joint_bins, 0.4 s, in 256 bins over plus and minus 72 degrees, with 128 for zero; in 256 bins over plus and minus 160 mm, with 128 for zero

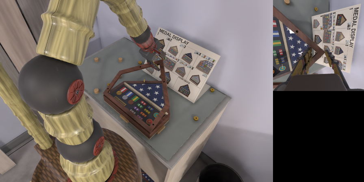R joints -19 -2 40 103 -55 14 -17, 611 140 259, 53 -3 -85, 85 -5 53, 51. Torso joints 340. Base. Camera -62 -291 909, 51 44 -74, 65 -76 0

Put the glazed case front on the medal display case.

131 150 104 134 154 128 101 58 128 128 128 128
